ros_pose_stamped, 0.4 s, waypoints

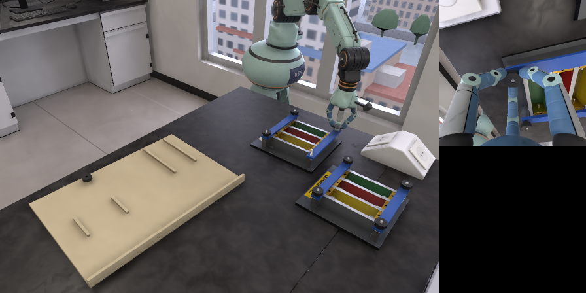R 528 -440 82, 0 -1 -100, -66 -75 0, 25, tips 0 -20 147, 18 10 147, -18 11 146. Base. Camera 909 -1505 733, -55 61 -58, 74 67 0
pose: {position: {x: 0.5284, y: -0.4399, z: 0.0820}, orientation: {x: 0.935, y: -0.355, z: 0.003, w: 0.002}}
gripper: {position: 0.0250}
thumb: {thumb_x: 0.0000, thumb_y: -0.0203, thumb_z: 0.1465}
index: {index_x: 0.0176, index_y: 0.0102, index_z: 0.1466}
middle: {middle_x: -0.0179, middle_y: 0.0106, middle_z: 0.1462}
base: {forward: 0.0000, left: 0.0000, turn_left: 0.000}

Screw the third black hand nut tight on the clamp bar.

pose: {position: {x: 0.5274, y: -0.4397, z: 0.0826}, orientation: {x: 0.689, y: -0.725, z: 0.002, w: 0.002}}
gripper: {position: 0.0103}
thumb: {thumb_x: 0.0000, thumb_y: -0.0090, thumb_z: 0.1418}
index: {index_x: 0.0028, index_y: 0.0036, index_z: 0.1395}
middle: {middle_x: -0.0057, middle_y: 0.0009, middle_z: 0.1392}
base: {forward: 0.0001, left: 0.0001, turn_left: 0.000}
